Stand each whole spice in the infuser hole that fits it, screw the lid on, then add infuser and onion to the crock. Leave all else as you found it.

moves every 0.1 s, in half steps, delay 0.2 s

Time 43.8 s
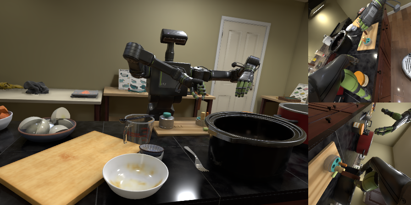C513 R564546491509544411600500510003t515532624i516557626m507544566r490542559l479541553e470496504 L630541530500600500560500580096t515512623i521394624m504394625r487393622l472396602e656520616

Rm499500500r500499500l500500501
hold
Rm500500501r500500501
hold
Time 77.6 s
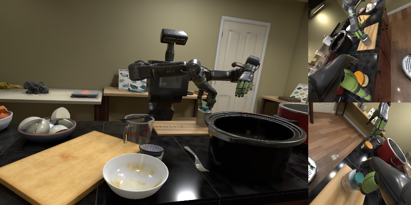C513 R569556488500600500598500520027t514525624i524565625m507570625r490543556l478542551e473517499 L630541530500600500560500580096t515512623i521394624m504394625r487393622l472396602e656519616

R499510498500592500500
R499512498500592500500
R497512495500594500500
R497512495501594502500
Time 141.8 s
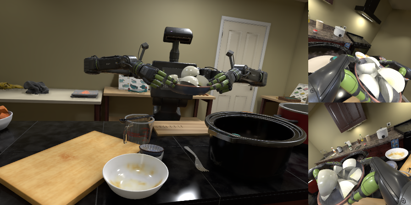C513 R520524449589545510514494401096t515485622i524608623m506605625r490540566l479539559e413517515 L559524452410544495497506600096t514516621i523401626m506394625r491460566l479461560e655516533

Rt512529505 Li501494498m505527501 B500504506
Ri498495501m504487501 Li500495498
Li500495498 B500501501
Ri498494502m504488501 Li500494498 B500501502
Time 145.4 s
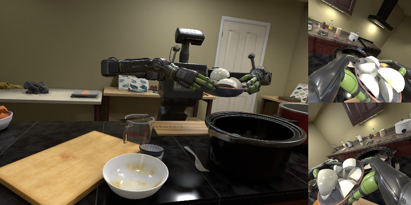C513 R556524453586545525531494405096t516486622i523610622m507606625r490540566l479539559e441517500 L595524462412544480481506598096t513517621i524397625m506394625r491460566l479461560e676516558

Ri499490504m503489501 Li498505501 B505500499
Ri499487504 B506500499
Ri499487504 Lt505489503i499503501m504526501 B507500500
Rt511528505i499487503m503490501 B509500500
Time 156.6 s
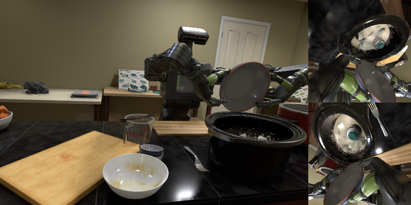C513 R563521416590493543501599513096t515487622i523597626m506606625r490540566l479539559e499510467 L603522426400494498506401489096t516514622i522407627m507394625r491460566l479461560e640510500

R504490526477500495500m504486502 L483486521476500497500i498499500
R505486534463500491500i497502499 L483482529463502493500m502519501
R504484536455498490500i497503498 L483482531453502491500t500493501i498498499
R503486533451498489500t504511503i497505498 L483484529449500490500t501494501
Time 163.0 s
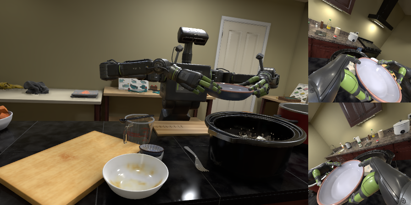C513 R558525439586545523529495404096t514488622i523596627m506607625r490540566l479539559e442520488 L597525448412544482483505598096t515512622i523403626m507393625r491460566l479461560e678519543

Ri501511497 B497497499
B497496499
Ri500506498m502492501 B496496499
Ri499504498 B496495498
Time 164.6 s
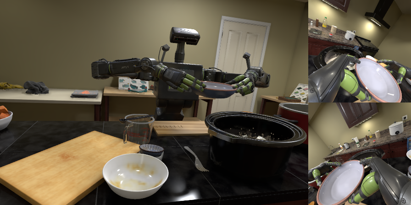C513 R542525446587544521526495404096t514487622i524608623m506606625r490540566l479539559e428520497 L581524454412544485486506599096t516513622i523401626m506393625r491460566l479461560e666519546

Li499499499 B493492497
Ri499498501m504493502 Li500497499 B493492497
Ri499496501 Li500496499 B493492497
Ri499495501 Li500498499 B493492497
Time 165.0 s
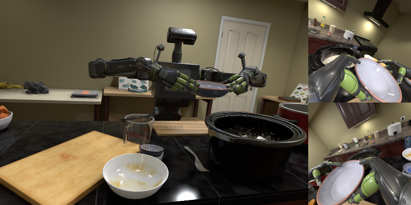C513 R536525448587544520525495403096t514487622i524606624m506606625r490540566l479539559e424520500 L576524456411544486487506599096t516513622i523401626m506393625r491460566l479461560e661519547

Ri499494501 Li499498499 B494493498
Ri499495501 B494493498
Ri498496501m504494501 Li499501501 B494493498
Ri498496502 B494493497
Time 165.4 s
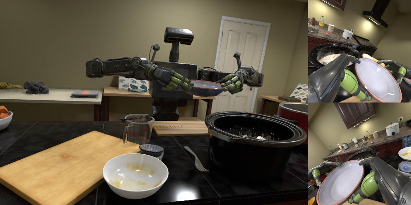C513 R532525450587544520525495403096t514487622i524600625m506606626r490540566l479539559e419520503 L571524458411544486487506599096t516513622i523400626m506393625r491460566l479461560e657519548

Ri499496502 Li499500500m503515502 B495494497
Ri499495501 Li500499499 B495495498
Li500497499 B496495499
Ri499499500 B496495499
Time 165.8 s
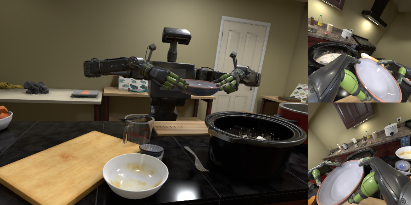C513 R528525452588544519524495403096t514487622i523595627m507606626r490540566l479539559e416520506 L567524459411544487488506599096t516513622i523401626m506394625r491460566l479461560e654519549

Ri500499501 B496496498
Ri500500501 Li499498499 B497496498
Ri500502499 B498497499
Ri501508498m502493501 B498498499
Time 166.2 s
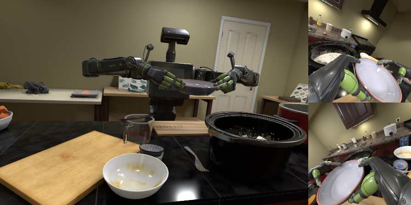C513 R525525453588544519524495403096t514488622i522594628m507606625r490540566l479539559e413520507 L565524460411544487488506599096t515513622i524400626m506393625r491460566l479461560e651519550

Ri501511497 B498498499
Ri501511497 Li499499500
Ri500508498
Ri500506498m503493501 Li499500500 B502497493
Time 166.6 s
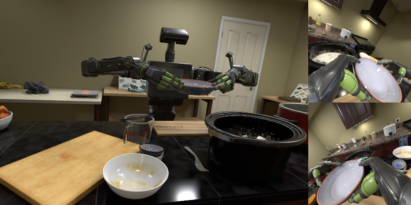C513 R524525454588544519524495403096t514488622i524602626m506607625r490540566l479539559e412520508 L563524461411544487489506599096t516513622i523400626m506393625r491460566l479461560e650519550

Ri500506498 B506491478
Li499501500 B509485463
Ri499503499 B510484459
B509487466
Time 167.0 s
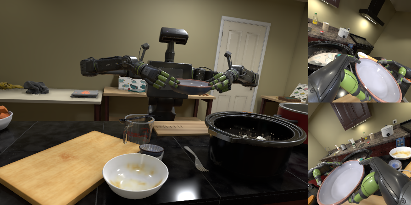C513 R514525452588545513518495402096t514488622i525608624m506607625r490540566l479539559e405520512 L554524456410544493495506600096t515513622i523401626m506394625r491460566l479461560e645519540

Ri499500500m503493501 B505493483
Rm503493501 L497494514498502502500i499501500
Ri499499500 B499500500
Ri499498501 Li499502500 B500500498
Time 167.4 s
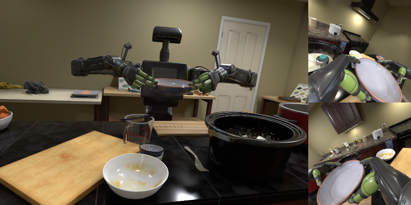C513 R500525448590544508511495401096t514487622i524609623m506606625r490540566l479539559e397520517 L540525450410545498501506600096t516513622i523401626m506394625r491460566l479461560e639519529

Ri499498501 Li499502501m503514501 B501499497
B501498496
Ri499497501 Li499502501 B501497494
B502497493
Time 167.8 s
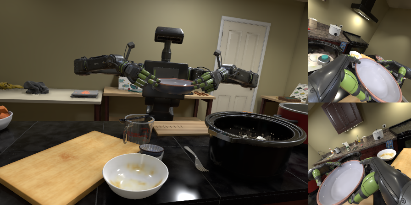C513 R500525449589545507510495401096t514487622i524608624m506606625r490540566l479539559e396520518 L540525450410544499502506600096t515513622i523403627m506394625r491460566l479461560e638519528

Ri499497501 Li499501500 B502497493
L492494508i500499500 B502497492
Li500498499 B502497491
Rm503494502 Li500498499 B503496490
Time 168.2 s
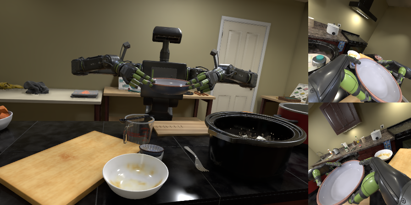C513 R496525448589544505508495400096t514487622i524604625m506606625r490540566l479539559e394520520 L536524449410544501504506600096t516513622i523404627m506394625r491460566l479461560e636519524

Ri498501500m503495502 Li500497499 B503496489
Ri498502499 B503496488
Ri498503499 Lm503513502 B503495487
B504494487
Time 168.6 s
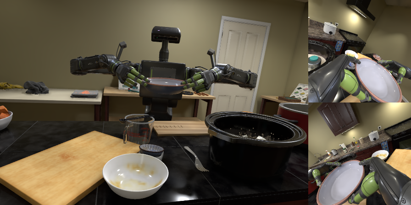C513 R489525447590544502504495400096t514487622i524604625m506606626r490540566l479539559e390520522 L529525447410544504508506600096t516513622i523402626m506394625r491460566l479461560e632519519

Li499500500 B504494487
Ri498502499 B504495486
B504494485
Li500499500 B504494484
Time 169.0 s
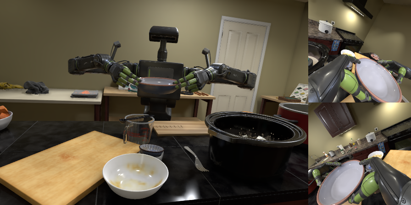C513 R482525447590544498501495400096t514488622i524605625m506607626r490540566l479539559e386520526 L522524445411544508511506599096t516513622i523402626m506394625r491460566l479461560e627519512

Rm504494501 B504494484
Ri499504498m504494500 B504494483
Li500499499 B504493483
B504493483
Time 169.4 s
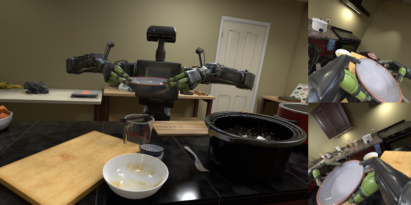C513 R473525447589545494496495400096t514488622i523604625m506606625r490540566l479539559e380520530 L513524443411544512516506598096t516513622i523401626m506394625r491460566l479461560e621519505

Ri499505498 Li499498499 B504493483
Li499500501 B505493482
Ri499505498 Li499501501 B505493482
Ri499505498 Li499501500 B504493482
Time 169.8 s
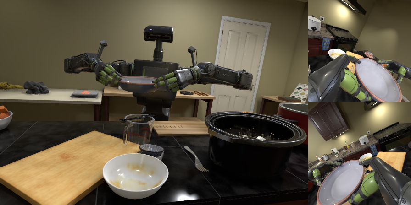C513 R463525448589544489491495401096t514488622i524605625m506607625r490540566l479539559e375520536 L503524441412544517522506597096t516513622i523401626m506394625r491460566l479461560e614519497

Li499500499 B504493483
Ri499505498m504493502 Li500495498 B505493483
Li500492497 B505493482
Li501490497 B504493482
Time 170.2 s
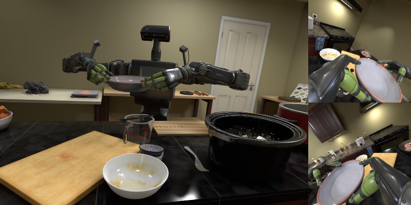C513 R453525449588544484485495401096t514488622i524606624m506607625r490540566l479539559e370520541 L492524440413544522527506596096t516513622i523404627m506394625r491460566l479461560e607519490

Li501490496 B504493483
Li501490496 B504494484
Li500491496 B504494484
Ri498502499 Li500490496 B504494484
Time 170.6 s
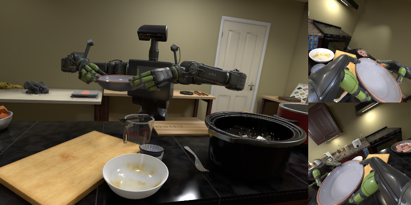C513 R442525450587544479479495402096t514488622i524608624m506607625r490540566l479539559e366520547 L481524439414544527533506594096t516513622i524399626m506393625r491460566l479461560e599519483

Ri498501499 Li499490496 B505494484
Li499490496 B504494484
Rm504493501 Li499490496m504514502 B504494485
Ri499502499 B504494486
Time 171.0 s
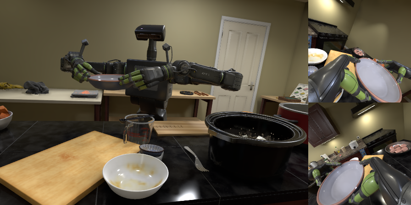C513 R435525451586544475475495403096t514488622i524606624m506607625r490540566l479539559e362520553 L473524439416544531537506593096t516513622i524394624m506393625r491460566l479461560e592519477

Rm504493501 B503495487
Li499501501 B503495488
Li500505503 B503495488
Ri498502499 Li500506503 B503496489
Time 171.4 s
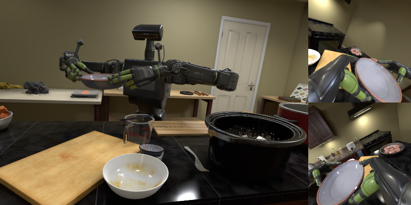C513 R427525453585544472471495404096t514487622i524606624m506606625r490540566l479539559e358520557 L465524439417544534540506591096t516513622i523388622m507394625r491460566l479461560e585519473

Li500506503 B503496490
Li500506502 B502496491
Li500506502m502513501 B502497491
Li499505502m502512501 B502497492
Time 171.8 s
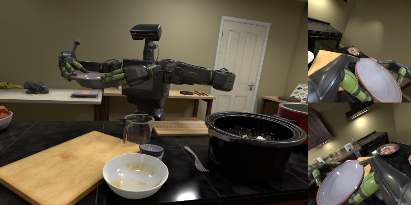C513 R421525455584544469468495405096t514487622i524606624m506606625r490540566l479539559e356520561 L459525440418544536543506590096t516514622i524392624m507395626r491460566l479461560e580519469

Ri499503498 B502497494
Li499497499 B501498495
Ri499504498 Li499497499 B501498495
Li499496499 B501499496
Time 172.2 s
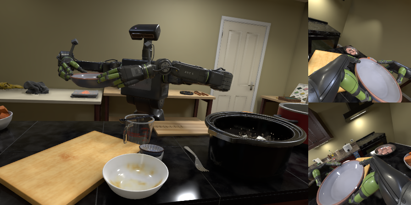C513 R418525456583544467466495406096t514487622i524606624m506606625r490540566l479539559e355520564 L455524440419544538545506589096t516513622i524399626m506394625r491460566l479461560e577519467

Ri498505498 Li498495498 B501499498
Ri498505497 Lm503512502 B501499499
Li498494498
Ri499503498m504494501 B500500498
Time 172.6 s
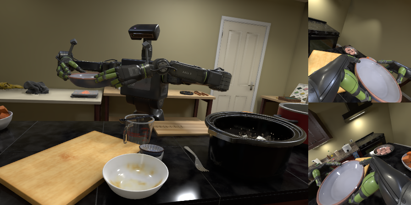C513 R416525457583544467465495406096t514487622i524608624m506606625r490540566l479539559e354520564 L453524441419544539546506589096t516513622i524397625m506394625r491460566l479461560e575519466

Li499494498 B500499496
B501498494
Li498495498m504513502 B502497493
Ri499504498 B503496491
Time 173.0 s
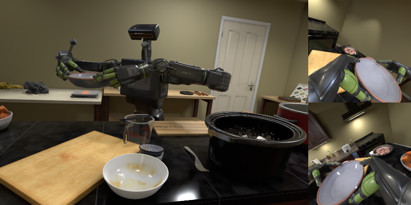C513 R415525457583545466464495407096t514487622i524607624m506606625r490540566l479539559e354520566 L452524441420544540547506588096t515513622i524394624m506393625r491460566l479461560e574519465

Lm504513501 B503496489
B503495487
Li499500500 B504494486
Li499501500 B504494485
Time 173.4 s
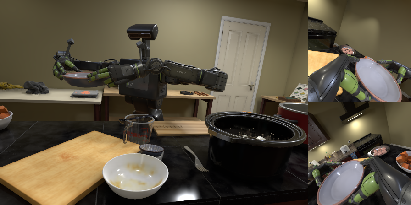C513 R409525459582544463461495408096t514487622i524607624m506606625r490540566l479539559e352520570 L445525441421544543550506587096t515513622i523391623m506394625r491460566l479461560e568519462

Rm504494500 Li499502501m505512502 B504494484
B504494483
Ri500504497 Li499503501 B504493483
Rm504494501 B504493483
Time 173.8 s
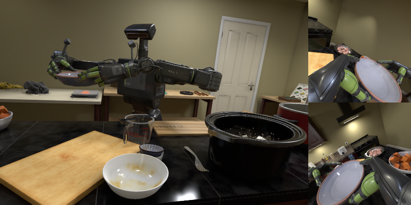C513 R401525463580544459457495410096t514487622i524607624m506606625r490540566l479539559e349520576 L436524443423544546554506584096t516513622i524391623m507394625r491460566l479461560e560519457

Li498504501 B504493484
B504494484
Li498504501m504512501 B504494485
Li498504502 B504495486
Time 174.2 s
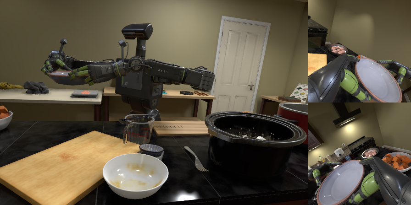C513 R392525467578544455452495412096t514487622i524608624m507606625r490540566l479539559e346520583 L426524446425544550558506581096t516513622i524392623m507394625r491460566l479461560e551519454

Ri499505497m504494502 Li498505502 B504495488
Ri499505497 B503496489
Li498506501 B502496491
Li497506501 B502497493
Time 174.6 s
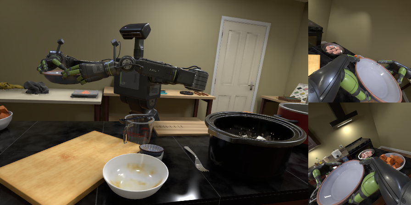C513 R386525470576544452449495414096t514487622i524608623m507606625r490540566l479539559e344520588 L419524447427544553561506579096t516513622i524393624m507394625r491460566l479461560e544519451

Rm503494501 Li497506501 B501498495
Ri499503498 Li497509503 B501499497
Li497511504m503510502
Li497512504 B500500498
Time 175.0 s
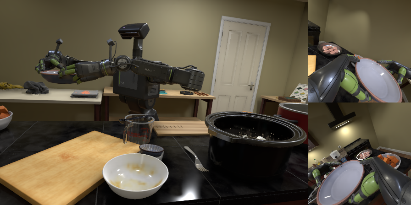C513 R383525472575544451447495415096t514487622i524609623m507606625r490540566l479539559e343520590 L416524449428544554562506578096t516514622i524394624m506395625r491460566l479461560e541519450

Li497509502 B501499496
B502497493
Rm502494501 Li499498499 B502496491
Li499493498 B502496489
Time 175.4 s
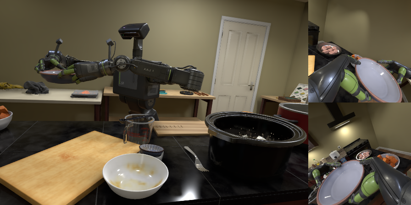C513 R382525473574545450446495416096t514487622i524608623m507606625r490540566l479539559e343520591 L414524449429544555563506577096t516513622i522407628m506394625r491460566l479461560e539519449

Ri499503498 Li500490497 B503495488
Ri499503498 Li500489496m504511501 B504494486
Ri499503498 Li501488496 B504494485
Ri499503498 Li501488496 B504494484
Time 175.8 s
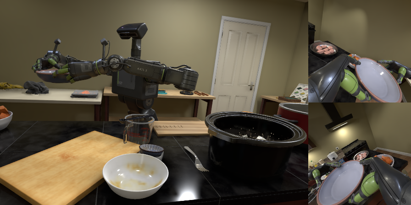C513 R376525477572544447443494418096t514487622i524608623m506606625r490540566l479539559e342520596 L407524452431544558566506575096t515513622i522403627m506393625r491460566l479461560e532519447

Ri499503498 Li501488496 B504494483
Ri499503498m503495501 Li500488496 B505493483
Ri499502498 Lm504512502 B505493484
Ri500502498 Li498492496 B504494485
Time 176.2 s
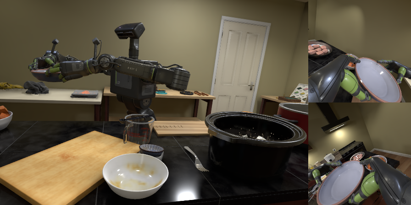C513 R368525482569544443439494421096t514487622i523608623m506606625r490540566l479539559e340520603 L398524456434544561570506571096t515512622i525395625m506393625r491460566l479461560e522519444

B503495486
Li498497499 B503495487
Li499498499m504512502 B503496489
Li499499500 B502497491
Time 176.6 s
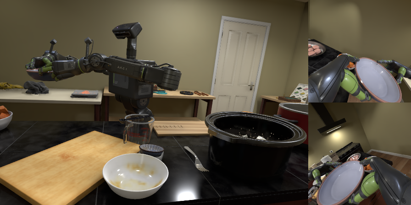C513 R361525487567544440436495424096t514487622i524608623m506606625r490540566l479539559e339520609 L390524459437544564573506568096t515513622i524390623m506393625r491460566l479461560e514519442

Li499502501 B502497494
Li499503501m503512502 B501498496
Li499504501
Li499504502m503512502
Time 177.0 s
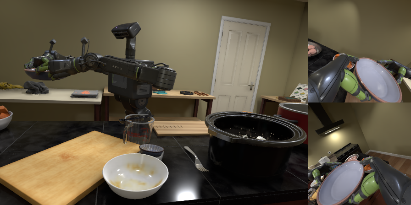C513 R358525489566544439434494425096t514487622i524608623m506606625r490540566l479539559e339520612 L387525461438544565574506566096t516513622i524389622m507393625r491460566l479461560e510519441

Li499505502
Li499505502
Li499506502
Li499506502
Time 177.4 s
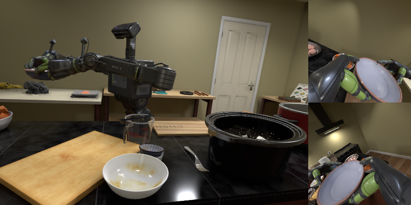C513 R358525489566544439434494425096t514487622i524608623m506606625r490540566l479539559e339520612 L387524461438544565574506567096t516513622i524391623m507394625r491460566l479461560e510519441

Li499507502
Ri500503498 Li499507502
Rm502495501 Li499508502m503511501
Li499509502
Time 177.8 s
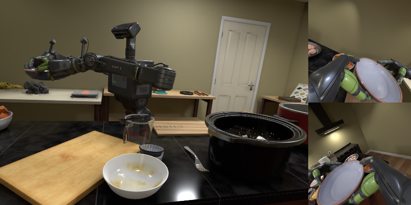C513 R358525489566544439434495425096t514487622i524608623m506606625r490540566l479539559e339520612 L387524461438544565574506567096t516514622i524393623m507394626r491460566l479461560e510519441

Li498510503
Lm503511501
Li498505501
hold
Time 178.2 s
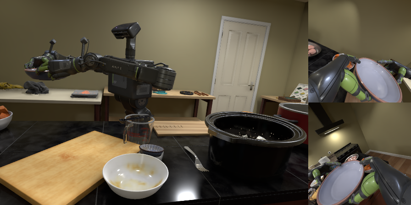C513 R358525489566544439434495425096t514487622i524608623m506606625r490540566l479539559e339520612 L387524461438544565574506566096t516513622i523403626m506394625r491460566l479461560e510519441

Li499503501m503511502
Li499503501
hold
Li500499500m503511502
